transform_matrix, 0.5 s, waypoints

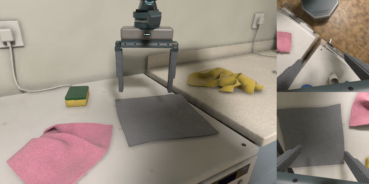R 414 -571 81, 0 0 -100, 96 29 0, 128. L 592 -36 289, 0 0 -100, 0 100 0, 128. Camera 279 -72 307, 27 -86 -42, -95 -30 1
right matrix: -0.289 0.957 -0.002 0.414 0.957 0.289 -0.004 -0.571 -0.003 -0.003 -1.000 0.081; gripper: 0.128
left matrix: -1.000 -0.001 -0.001 0.592 -0.001 1.000 0.001 -0.036 0.001 0.001 -1.000 0.289; gripper: 0.128

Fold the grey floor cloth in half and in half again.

right matrix: 0.189 0.982 0.000 0.491 0.982 -0.189 -0.002 -0.586 -0.002 0.000 -1.000 0.110
left matrix: -1.000 0.000 -0.001 0.593 0.000 1.000 0.001 -0.037 0.001 0.001 -1.000 0.288
